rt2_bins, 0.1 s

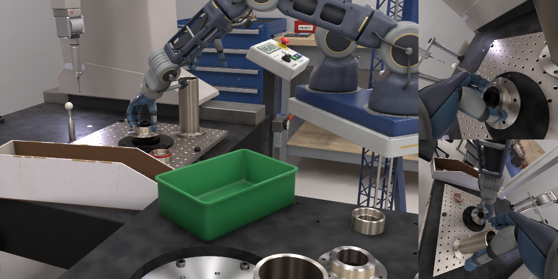R 536 -291 252, 0 0 -100, 100 0 0, 81, tips 13 -10 103, 18 89 104, 3 89 105, -11 90 102. L 737 -298 89, 0 0 -100, -47 88 0, 59, tips 13 -5 105, 18 -76 105, 3 -76 105, -10 -72 102. Camera 1032 1000 481, -34 -89 -32, -93 36 -1

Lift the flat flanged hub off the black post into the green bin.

0 128 128 128 128 128 128 8 128 128 128 128 128 128 128 128 128 128 128 128 128 128 135 128 128 128 116 128 128 128 128 128 128 128 128 128 128 128 128
